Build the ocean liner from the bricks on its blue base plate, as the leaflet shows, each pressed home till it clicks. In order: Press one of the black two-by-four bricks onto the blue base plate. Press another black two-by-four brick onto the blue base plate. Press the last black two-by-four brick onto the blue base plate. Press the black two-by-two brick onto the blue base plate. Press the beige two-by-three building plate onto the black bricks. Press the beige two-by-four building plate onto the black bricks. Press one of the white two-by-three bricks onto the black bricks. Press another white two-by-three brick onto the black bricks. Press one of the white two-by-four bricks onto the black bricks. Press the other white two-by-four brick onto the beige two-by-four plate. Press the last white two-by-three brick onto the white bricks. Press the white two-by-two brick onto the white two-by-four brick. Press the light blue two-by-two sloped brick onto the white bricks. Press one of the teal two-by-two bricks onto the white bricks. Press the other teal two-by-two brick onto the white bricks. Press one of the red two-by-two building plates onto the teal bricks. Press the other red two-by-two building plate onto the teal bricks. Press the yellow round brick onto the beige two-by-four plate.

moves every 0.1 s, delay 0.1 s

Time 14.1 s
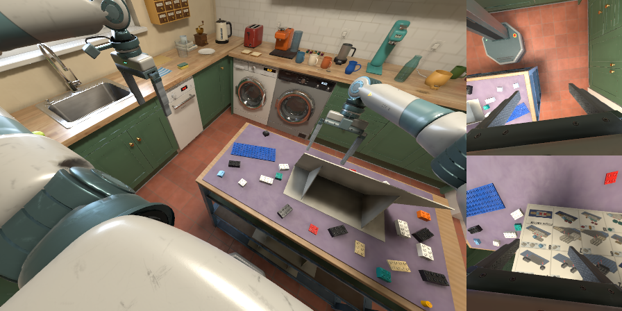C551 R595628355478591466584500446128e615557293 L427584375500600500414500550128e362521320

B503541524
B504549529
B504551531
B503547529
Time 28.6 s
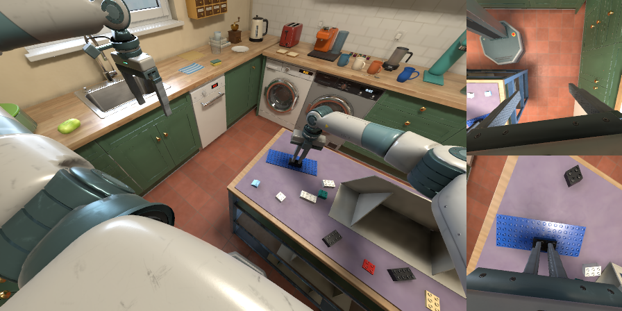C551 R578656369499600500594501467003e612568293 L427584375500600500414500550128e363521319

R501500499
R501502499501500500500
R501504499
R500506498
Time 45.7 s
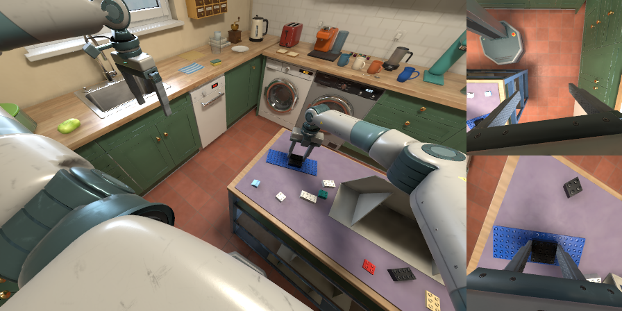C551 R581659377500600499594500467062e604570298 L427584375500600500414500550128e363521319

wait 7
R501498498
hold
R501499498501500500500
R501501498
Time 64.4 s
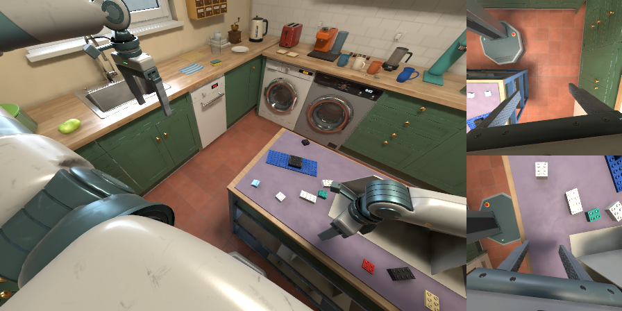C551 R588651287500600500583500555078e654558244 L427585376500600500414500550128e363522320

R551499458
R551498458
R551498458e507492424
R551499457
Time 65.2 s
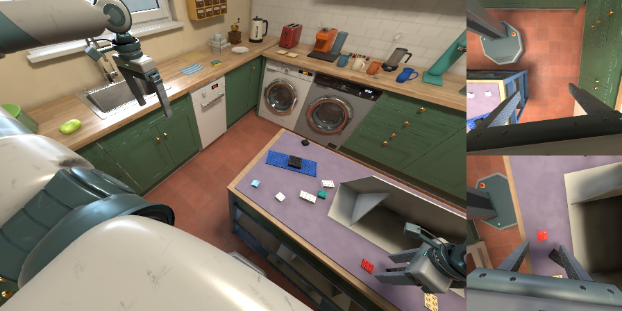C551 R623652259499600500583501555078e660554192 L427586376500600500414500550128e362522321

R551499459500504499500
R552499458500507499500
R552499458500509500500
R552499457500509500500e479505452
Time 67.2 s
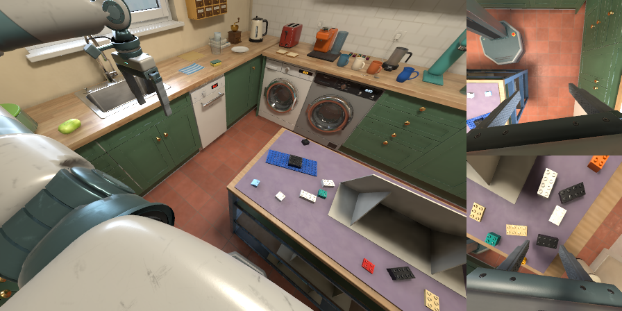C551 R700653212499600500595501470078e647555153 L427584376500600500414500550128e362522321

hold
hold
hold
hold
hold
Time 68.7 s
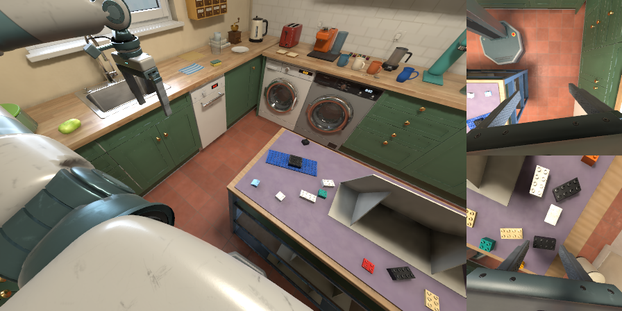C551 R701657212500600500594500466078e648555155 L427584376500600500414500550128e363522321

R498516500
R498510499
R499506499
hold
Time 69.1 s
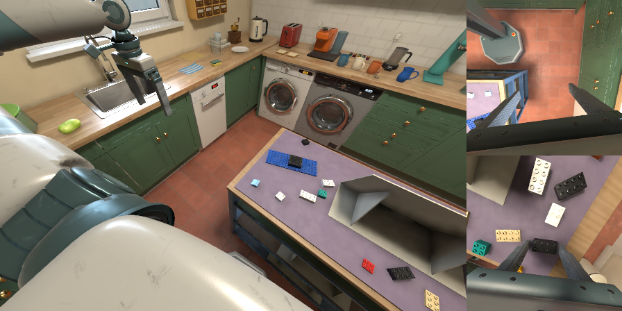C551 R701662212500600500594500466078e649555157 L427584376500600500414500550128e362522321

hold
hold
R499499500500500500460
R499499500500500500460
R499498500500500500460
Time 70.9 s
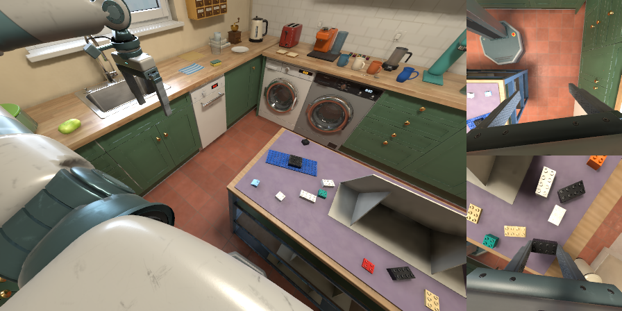C551 R699654212500600500596500472062e647555153 L427584376500600500414500550128e363522321

R478495500500478501500
R477497500500477500500e492504488
R474497502500477500500
R471497504500477500500
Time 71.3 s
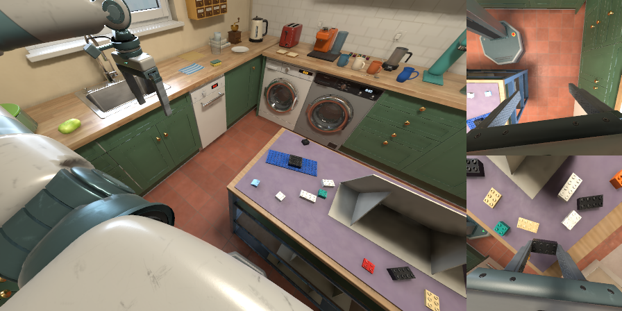C551 R692652212500600500600500498062e644555149 L427584376500600500414500550128e363521321

R466496511500477501500
R461497518500477501500
R457498524500477501500
R456499526500477501500
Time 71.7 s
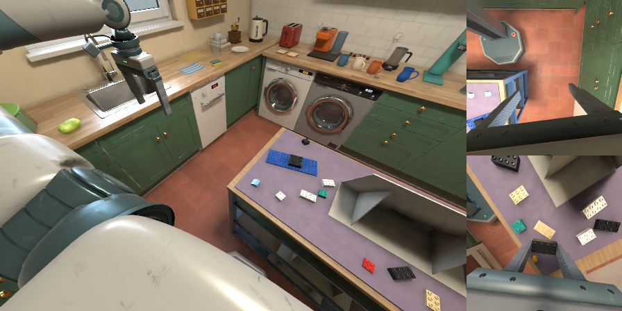C551 R680650216500600500597500525062e642555146 L427583376500600500414500550128e363521321

R456498526501478501500
R454498526501480501500
R452499530501484500500
R450498535500489500500
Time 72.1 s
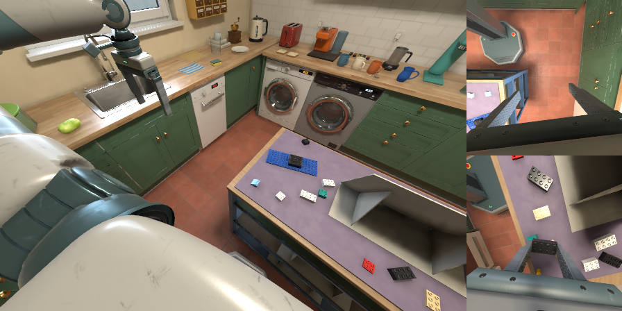C551 R665650225500600500587500549062e644554147 L427584376500600500414500550128e363521321

R450498538500492500500
R449498539500493501500
R450498539500493501500e521496542
R450499539500492501500
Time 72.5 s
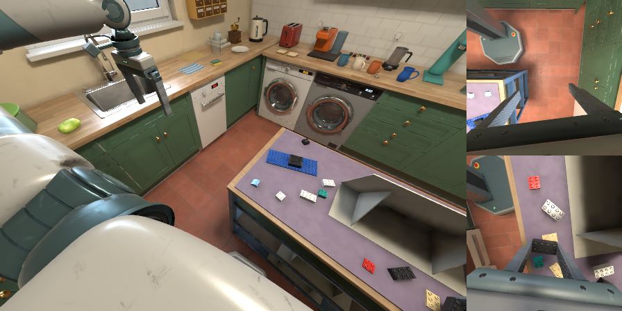C551 R648650238500600500582500558062e649554156 L427584376500600500414500550128e363521321

R450499539500492501500e522493554 Le501498501
R451501539501493500500
R451499539501494500500
R450498539500494500500
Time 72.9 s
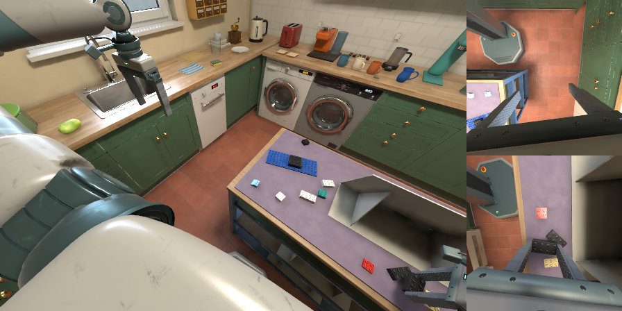C551 R632651252500600500576500564062e656554174 L427584376500600500414500550128e363521321

R449499538500495501500e512498573
R449499538500495501500
R448499538501495501500
R448498538501494501500e499502577
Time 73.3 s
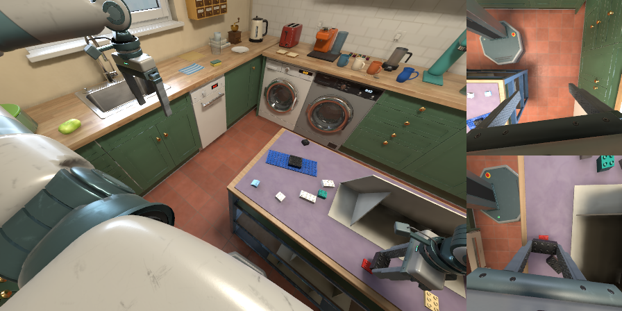C551 R615651265500600499572500569062e661553198 L427585376500600500414500550128e363522320

R448497539501495501500
R449497539500495500500
R449497540500495500500
R449498541500494500500e480504577
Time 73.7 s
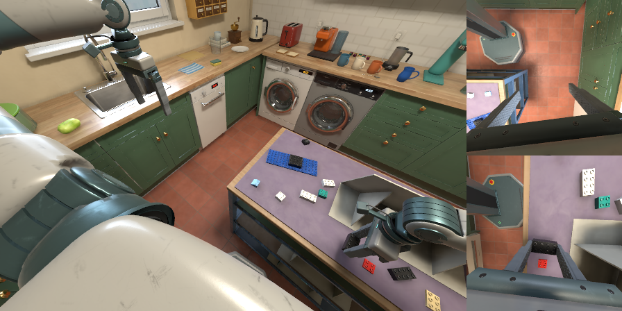C551 R597649278500600499568500573062e659553224 L427584376500600500414500550128e363521320

R451499542501494501500
R455498544501494501500e471501568
R460498548501493501500
R464497552501491500500
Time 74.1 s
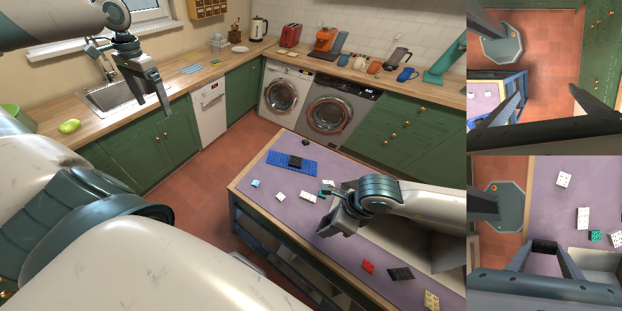C551 R581650293500600499563501578062e652556250 L427585376500600500414500550128e363522320

R466497554501490500500
R468497554501490500500
R475496555501491501500e468497543
R485497554501491501500
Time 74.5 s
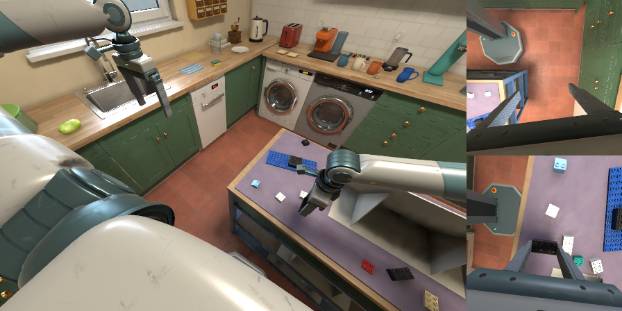C551 R569650311500600499553501585062e640556269 L427585375500600500414500550128e363522320

R503497556501492500500
R518497556501492500500
R528498556501493500500
R531499554501493500500
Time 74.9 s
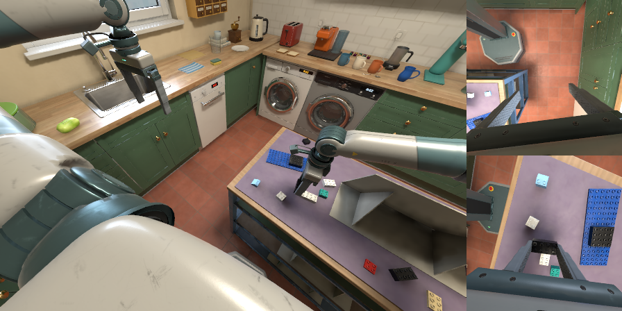C551 R570647331500600499545501589062e633553278 L427583375500600500414500550128e363520319

R531498554501493500500
R531499553501493500500e482503517
R532500554501494499500
R532503553501495499500
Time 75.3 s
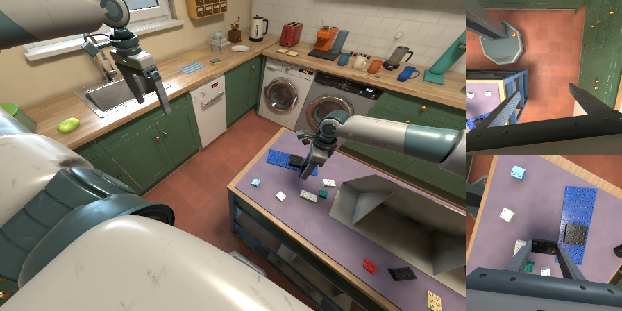C551 R580648350499600499537502593062e628556283 L427584375500600500414500550128e363521319

R531511548
R528518541
R519524527
R509527512
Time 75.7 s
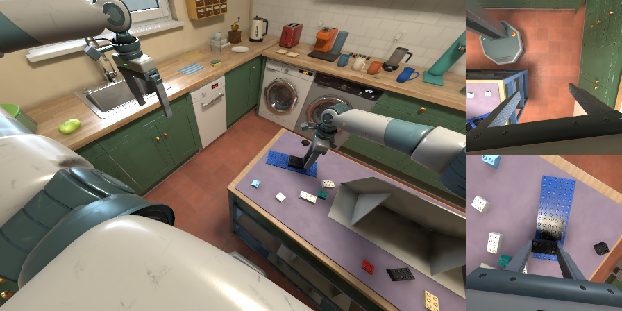C551 R590653366499600498534502594062e620561289 L427585375500600500414500550128e363522319

R503520502
hold
hold
hold
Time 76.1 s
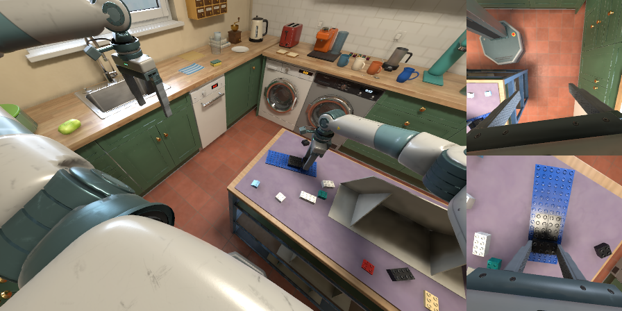C551 R591659368500600499534501594062e617566291 L427585375500600500414500550128e363522319

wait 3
R501499498
hold
hold
R499499499
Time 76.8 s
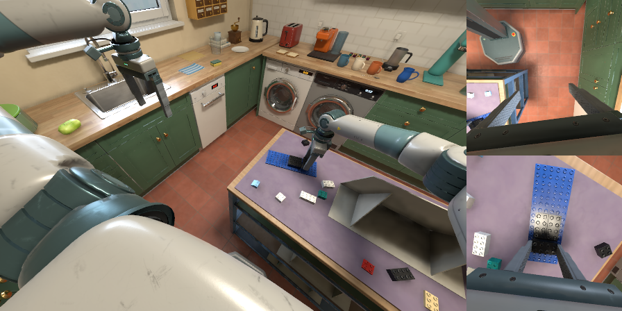C551 R592659368500600499534501594062e617566291 L427585375500600500414500550128e363522319

R498500499
R498501499
R500502499
R501502499
hold
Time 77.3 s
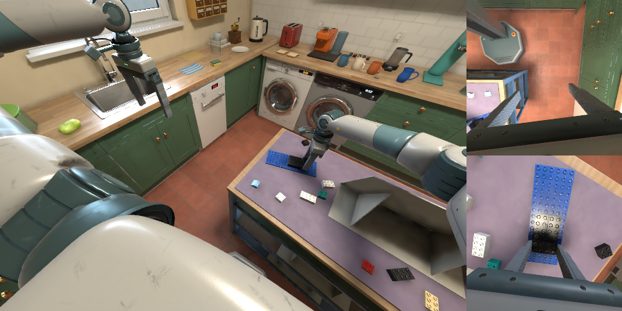C551 R591660368500600499534501594062e616566291 L427585375500600500414500550128e363522319

hold
hold
R499499499
R498500499
R498501499
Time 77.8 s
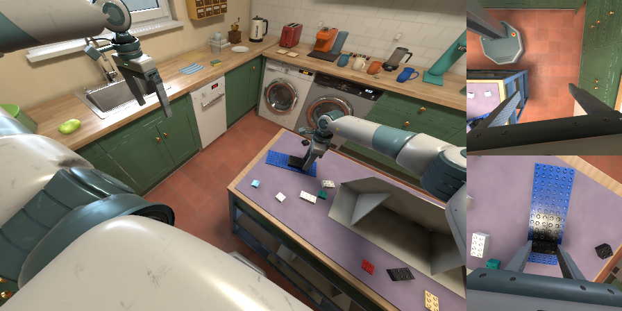C551 R591660368500600499534501594062e616567291 L427585375500600500414500550128e363522319

R498502499
R499502499
R500502498
hold
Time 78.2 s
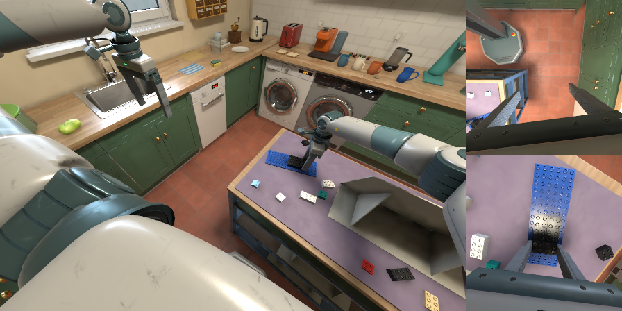C551 R591661369500600499534501594062e616567291 L427585375500600500414500550128e363522319

hold
R501503498
R501506499
R501509499
R501511499
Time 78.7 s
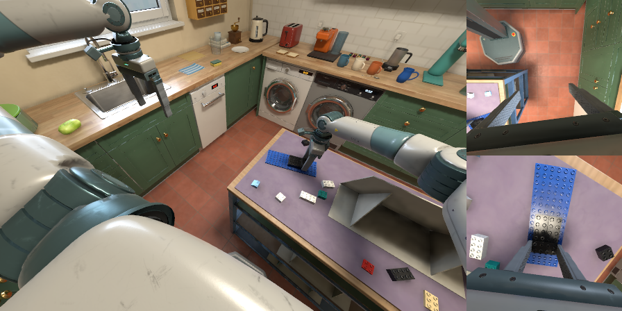C551 R591661369500600500534500594062e616567292 L427585375500600500414500550128e363522320

R501514499
R501516499
R500515499
hold
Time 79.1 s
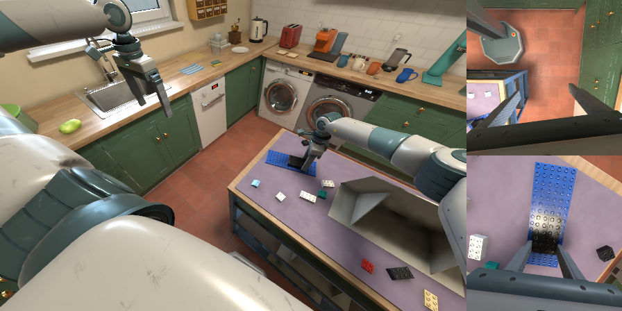C551 R591662370500600499534500594063e615569293 L427585376500600500414500550128e363522321

hold
R501516499
R501517499
hold
hold
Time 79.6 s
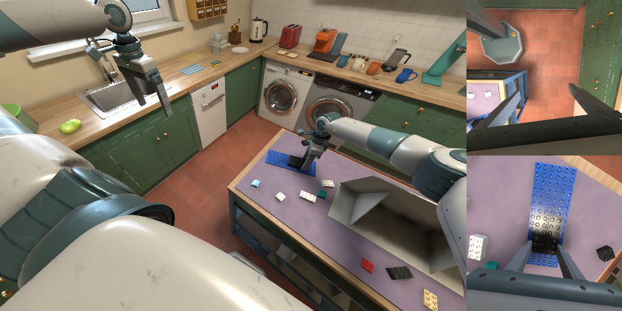C551 R591662370500600499534500594062e615569294 L428585376500600500414500550128e364522321

hold
R501513499
R501508499
R501504499
R501500498
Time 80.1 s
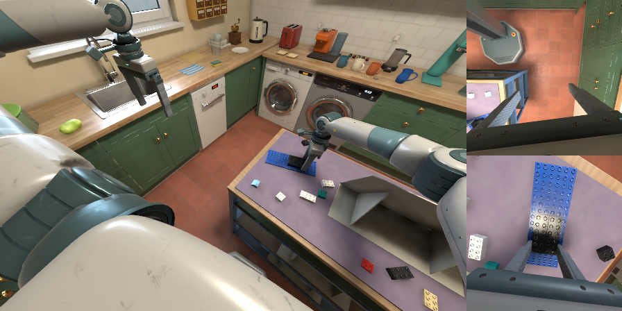C551 R591662370500600499534500594062e615569293 L428585376500600500414500550128e364522321

R501498498
hold
hold
hold
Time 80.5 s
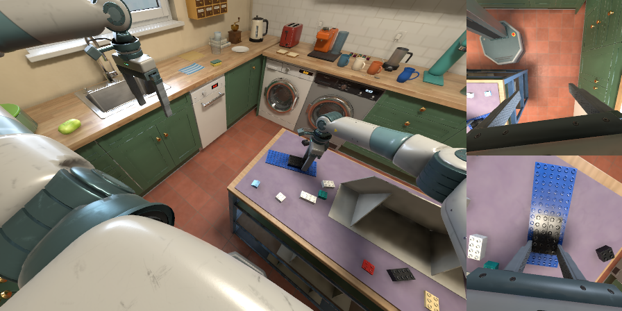C551 R591662369500600499534500594062e615568291 L427585375500600500414500550128e363522319

hold
hold
R500498499
hold
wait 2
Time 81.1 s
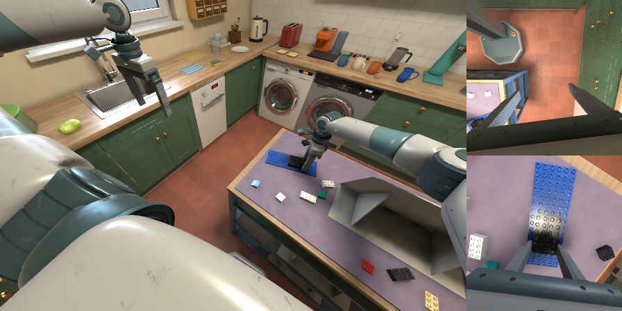C551 R591662369500600499534501594062e615568292 L427585375500600500414500550128e363522319

R500498498
hold
hold
hold
R500500499
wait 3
R500499498500500500515
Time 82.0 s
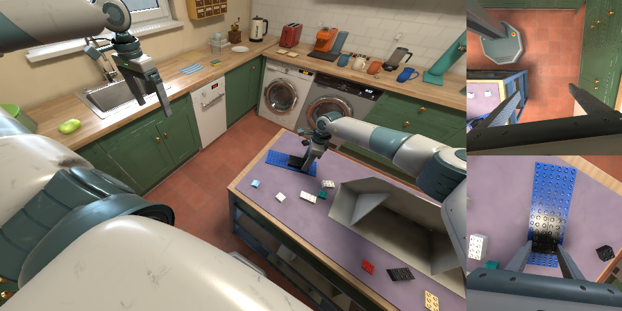C551 R591662369500600499534501594062e615568292 L427585375500600500414500550128e363522319

R500499498500500500512
hold
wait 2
R500497499
R500492498
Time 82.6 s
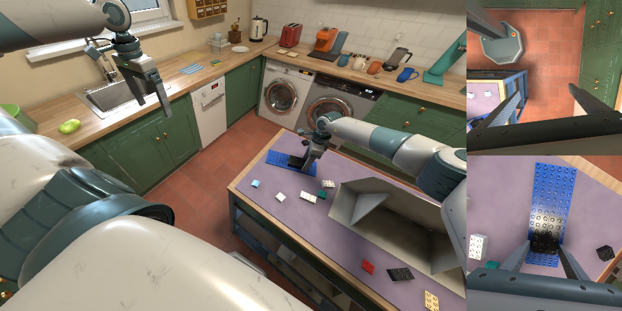C551 R591662369500600499534501594074e615568292 L427585375500600500414500550128e363522319

R500480498
R501470497
R501473498
hold
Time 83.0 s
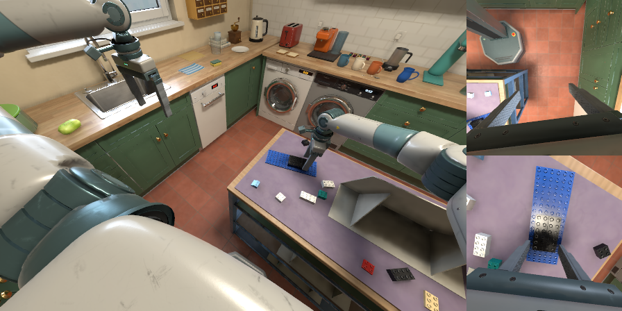C551 R591657368500600499534500594074e617565291 L427585375500600500414500550128e363522319

hold
hold
hold
hold
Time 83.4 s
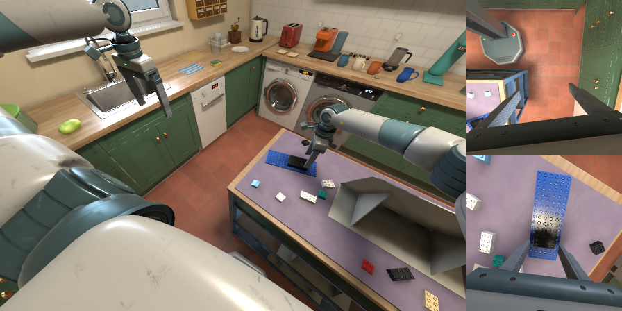C551 R591653369500600499534501594074e617562291 L427585375500600500414500550128e363522320

hold
hold
R500500498
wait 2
R501499498
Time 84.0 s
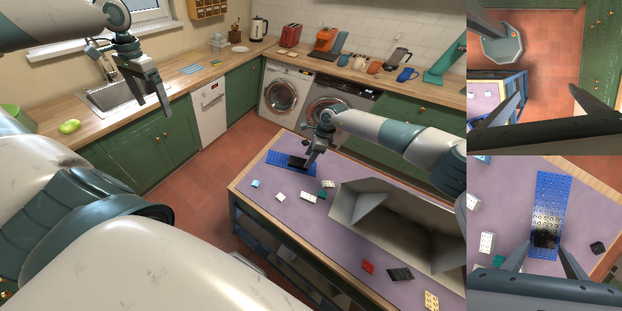C551 R591654368500600499534501594074e617563291 L427585375500600500414500550128e363522319

hold
hold
R493496489
R486493478501501500500
R478490464501503500500
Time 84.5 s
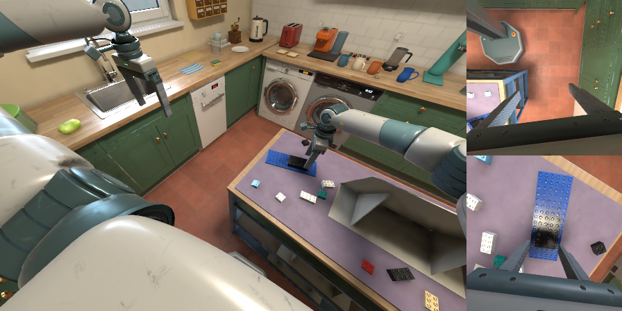C551 R590653367500600499534501594074e618562290 L427585375500600500414500550128e363522319

R474490453501504501500
R471491445500505501500
R471494441499505501500
R471496440499506500500e517492484
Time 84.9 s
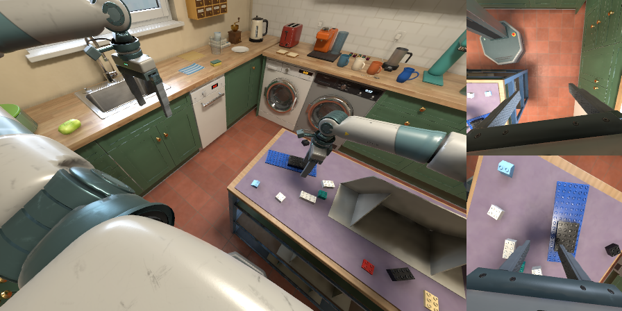C551 R581650352500600501539499592074e626559284 L427585375500600500414500550128e363522320

R471497441499506500500
R470498440499506501500
R472499440499506501500
R481499440499507501500e513499486
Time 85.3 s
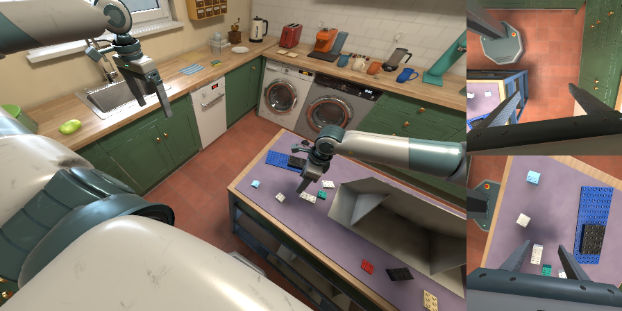C551 R571650332500600501545499589074e632557279 L427586375500600500414500550128e363522320

R494499440499508500500
R510501441499509500500
R522502441499510500500
R530503442499510501500
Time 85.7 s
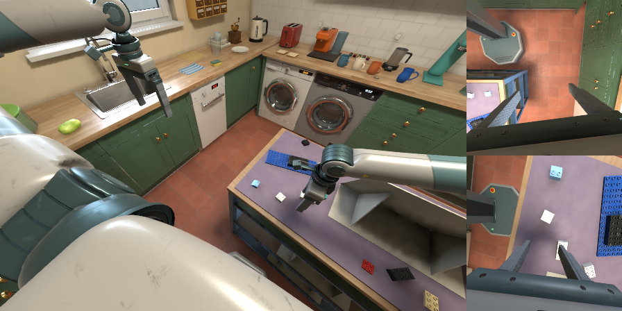C551 R570650312500600501553499585074e638556272 L427585375500600500414500550128e363522320

R533502442499510501500
R537502446499509500500e532501443
R541502449500508500500
R545503453499507500500e527496435
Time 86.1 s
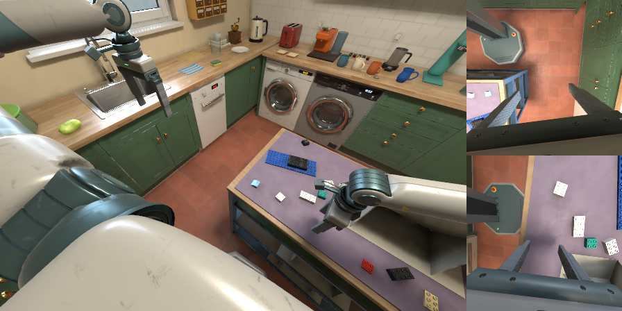C551 R581651294500600500562500578074e649557255 L427585375500600500414500550128e362522320

R548503455499506500500
R550501457499505500500
R551501457500505500500e516494424
R552500456500505500500
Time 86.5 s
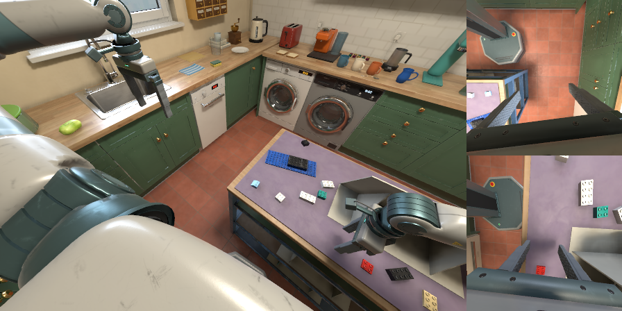C551 R597652279499600500568501574074e658557231 L427586376500600500414500550128e362523320

R552500455500505499500
R552499456500505499500
R551500456500505499500
R550499458499506500500
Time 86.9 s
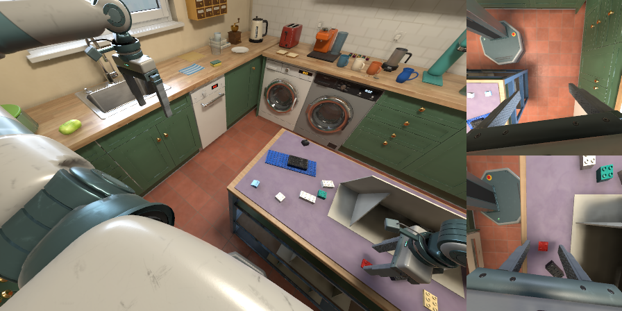C551 R615652265500600500572500569074e661555203 L427586376500600500414500550128e362522320

R550499459499506500500
R550498460500506500500
R549499459500506499500
R549500458500507499500
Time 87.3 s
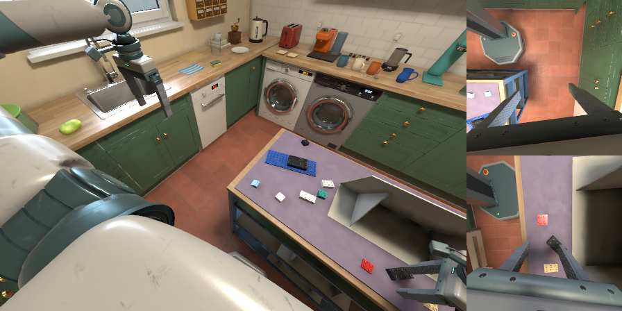C551 R632652251499600500577501564074e657554178 L427586376500600500414500550128e362522321

R550500457500507499500
R550500457500508499500
R550499457499507499500e479503459
R549498458499507500500
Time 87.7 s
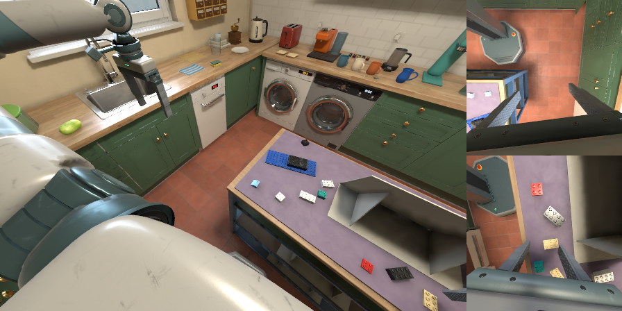C551 R649652237499600501582500558074e650554159 L427586376500600500414500550128e362522321

R549498460499507500500
R552498464500506499500
R555500468500505499500e491503488
R558500470
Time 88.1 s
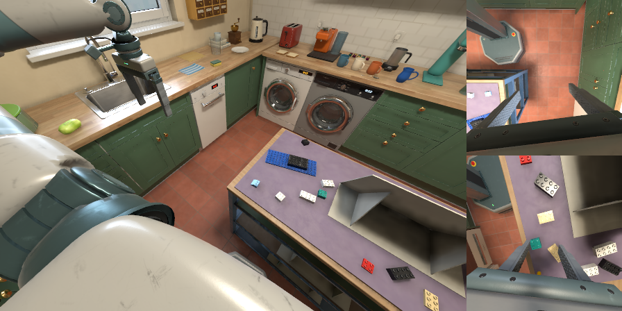C551 R667651224499600500586501551074e644554148 L427585376500600500414500550128e363522321

R559501471500502499500
R559501473500502499500
R559502477500503499500
R559501490499504499500
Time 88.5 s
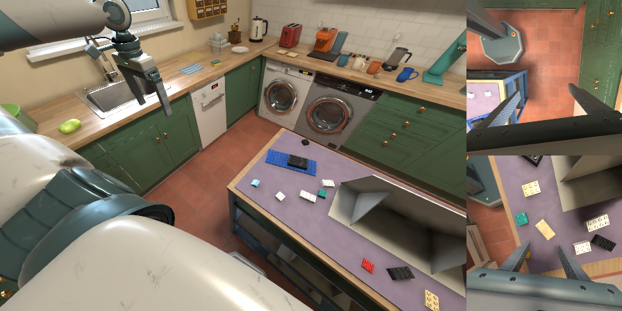C551 R687651215499600501587501549074e643555147 L427584376500600500414500550128e363522321

R560501504499506499500
R561500515499506499500e527494551
R559500521500507499500
R548500534500508499500e526494561
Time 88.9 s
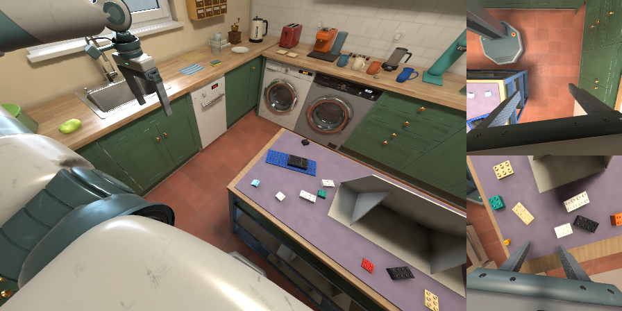C551 R707653216498600500590501543074e650555158 L427585376500600500414500550128e362522321

R534502548500509499500
R524501559500510498500
R518500561499511498500
R513501551499509499500
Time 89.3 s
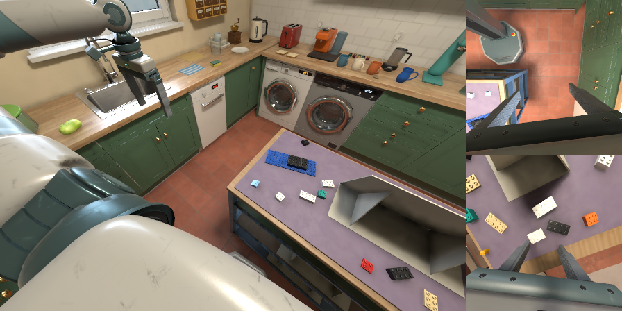C551 R719653231499600500594501533074e658554180 L427585376500600500414500550128e362522321

R509500538500507499500
R505500521
R502499509
hold
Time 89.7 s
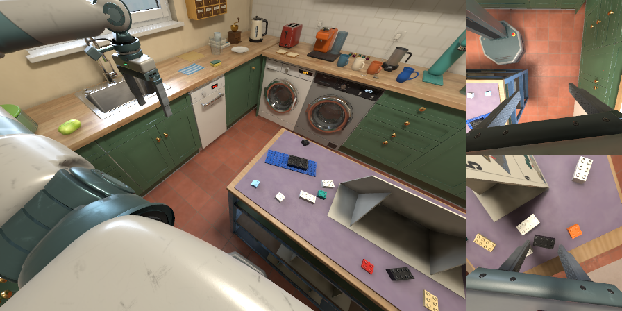C551 R723654244499600500597501525074e660555194 L427585376500600500414500550128e362522320

R499499500
hold
hold
hold
